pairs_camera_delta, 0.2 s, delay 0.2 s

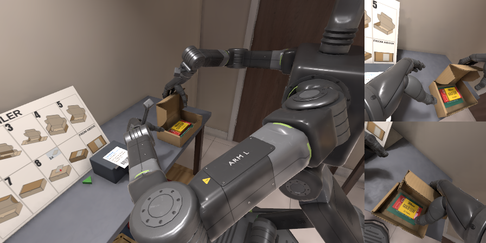R -29 -81 884, 13 87 48, -87 -13 48, 82, tips 15 -2 124, 21 95 126, 4 96 125, -12 96 122, -28 96 106. L -126 17 762, 41 4 91, 87 27 -41, 95, tips 15 7 124, 21 -103 125, 4 -104 125, -12 -104 122, -28 -102 103. Base. Camera 1364, 1 -84 -55

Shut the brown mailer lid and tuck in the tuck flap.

R: position x=+0 y=+0 z=+0 grip=-1 thumb thumb_x=+0 thumb_y=+0 thumb_z=+0 index index_x=+0 index_y=-1 index_z=+0 middle middle_x=+0 middle_y=+0 middle_z=+0 ring ring_x=+0 ring_y=+0 ring_z=+0 little little_x=+0 little_y=+0 little_z=+0 | L: position x=+23 y=+7 z=+24 rotation rx=-1.5 ry=+0.1 rz=-0.2 grip=-20 thumb thumb_x=+0 thumb_y=-11 thumb_z=+1 index index_x=+0 index_y=+11 index_z=+1 middle middle_x=+0 middle_y=+11 middle_z=+0 ring ring_x=+0 ring_y=+11 ring_z=+0 little little_x=+0 little_y=+8 little_z=+4 | base forward=+0 left=+0 turn_left=+0.0
